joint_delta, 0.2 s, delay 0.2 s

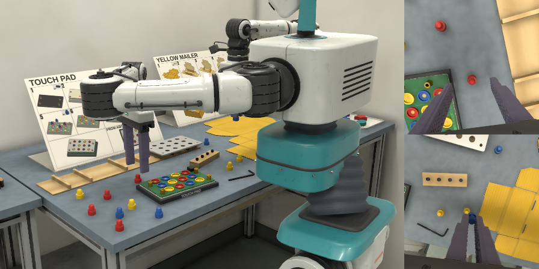R joints 102 41 -87 121 -77 95 -99, 358 -139 975, 0 0 -100, 0 -100 0, 12. L joints 87 43 -89 101 88 -89 -46, 465 193 876, -1 0 -100, 97 -23 0, 68. Torso joints 329. Base. Camera -446 1027 1354, 60 -74 -30, -78 -63 0

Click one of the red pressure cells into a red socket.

R500500500500500500500488 L500500500500500500500486 B500500500
